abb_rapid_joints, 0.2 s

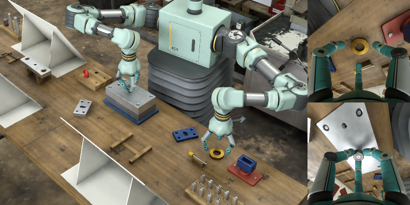R joints 104 33 -94 130 -111 104 129, 356 -108 116, 0 -1 -100, -42 91 -1, 23, tips 0 -20 146, 17 9 145, -17 8 146. L joints 77 69 -75 121 -131 117 93, 394 352 51, 0 0 -100, 15 99 0, 76, tips 0 46 146, 40 -23 147, -40 -23 147. Torso joints 328. Camera 1532 830 1243, -64 -44 -63, -57 82 1
T_ROB_R: MoveAbsJ [104.1,32.5,-93.6,130.1,-111.0,103.5,129.5], vmax, fine, tool0;
T_ROB_R: g_MoveTo 23.2;
T_ROB_R: Set_thumb [0.0,-20.2,146.0];
T_ROB_R: Set_index [17.4,9.1,145.1];
T_ROB_R: Set_middle [-17.0,8.3,145.7];
T_ROB_L: MoveAbsJ [77.5,69.5,-75.0,121.5,-131.2,116.6,93.5], vmax, fine, tool0;
T_ROB_L: g_MoveTo 75.8;
T_ROB_L: Set_thumb [0.0,45.7,146.5];
T_ROB_L: Set_index [40.0,-22.8,146.9];
T_ROB_L: Set_middle [-39.9,-23.0,146.8];
Set_torso [328.0];

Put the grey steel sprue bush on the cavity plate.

T_ROB_R: MoveAbsJ [103.5,32.7,-94.1,130.4,-111.8,103.2,129.7], vmax, fine, tool0;
T_ROB_R: g_MoveTo 8.2;
T_ROB_R: Set_thumb [-1.0,-12.3,142.5];
T_ROB_R: Set_index [12.9,4.7,143.1];
T_ROB_R: Set_middle [-10.8,3.1,142.6];
T_ROB_L: MoveAbsJ [77.5,69.4,-75.0,121.4,-131.2,116.6,93.5], vmax, fine, tool0;
T_ROB_L: g_MoveTo 76.0;
T_ROB_L: Set_thumb [0.0,45.9,146.5];
T_ROB_L: Set_index [40.2,-23.1,147.0];
T_ROB_L: Set_middle [-40.4,-22.8,146.8];
